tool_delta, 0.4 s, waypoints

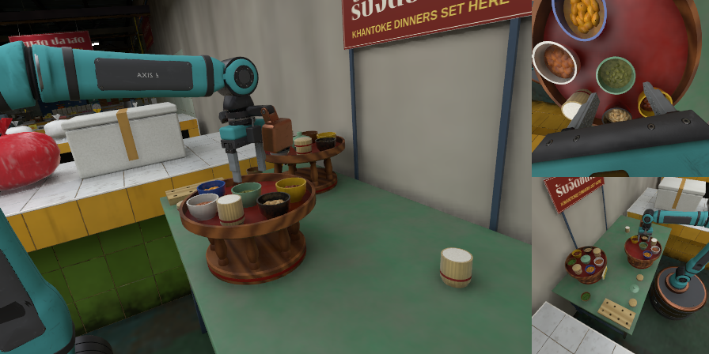R -70 228 748, 0 100 0, 66 0 75, 78. Base. Camera 465, -4 31 95, 99 13 0

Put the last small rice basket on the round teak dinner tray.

R348544513500500500501 B500500500
